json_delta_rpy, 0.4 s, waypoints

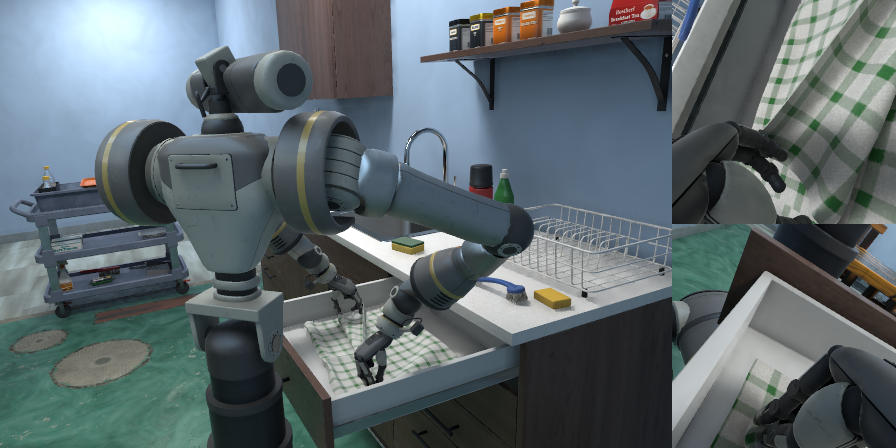R 250 -181 803, -14 -10 -98, -57 82 0, 0, tips 12 30 105, 20 39 104, 5 37 105, -8 36 47, -18 35 43. L 596 10 808, 21 9 -97, -27 96 3, 39, tips 12 -19 104, 19 -83 105, 5 -59 105, -9 -34 56, -18 -33 50. Camera -672 -493 1425, 90 37 -25, 36 -93 -6

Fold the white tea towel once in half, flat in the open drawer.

{"right": {"position": {"x": -0.3, "y": -0.1, "z": -0.1}, "rotation": {"roll": 0.0, "pitch": 0.0, "yaw": 0.1}, "thumb": {"thumb_x": 3.1, "thumb_y": 27.9, "thumb_z": -12.0}, "index": {"index_x": -4.7, "index_y": -11.4, "index_z": -5.4}, "middle": {"middle_x": -2.1, "middle_y": -11.0, "middle_z": -7.2}, "ring": {"ring_x": -0.1, "ring_y": -0.2, "ring_z": 0.1}, "little": {"little_x": 0.4, "little_y": -0.4, "little_z": 0.3}}, "left": {"position": {"x": -1.2, "y": 2.0, "z": 2.0}, "rotation": {"roll": 0.0, "pitch": 0.0, "yaw": 0.2}, "grip": 0.53, "thumb": {"thumb_x": 0.1, "thumb_y": 0.2, "thumb_z": 0.0}, "index": {"index_x": -1.0, "index_y": -8.5, "index_z": -1.7}, "middle": {"middle_x": 0.4, "middle_y": 1.2, "middle_z": -0.2}, "ring": {"ring_x": 0.0, "ring_y": -0.1, "ring_z": 0.2}, "little": {"little_x": 0.2, "little_y": 0.0, "little_z": 0.0}}}
